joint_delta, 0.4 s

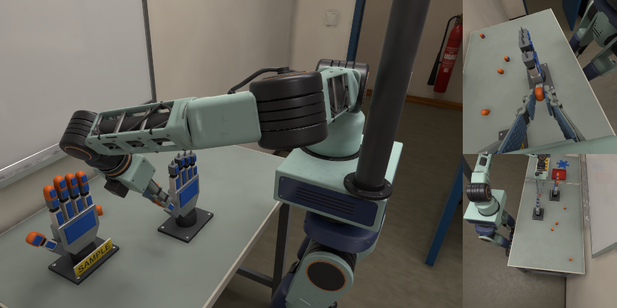R joints -98 78 -74 97 43 78 102, 351 250 152, 0 -57 -82, -100 -2 1, 21. Torso joints 434. Base. Camera -124 759 644, 42 -77 -48, -87 -49 1

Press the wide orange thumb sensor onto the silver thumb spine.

R499500500501500500500516 B500500500
